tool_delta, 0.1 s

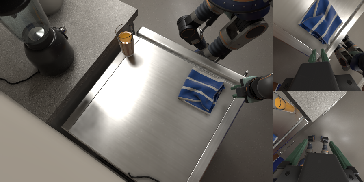R -19 685 840, 0 100 0, -19 0 98, 80. L 288 880 369, -12 93 34, -20 -36 91, 17. Camera 941, -8 91 40, 100 9 0

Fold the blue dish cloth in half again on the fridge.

R500500500 L507492494498511470500
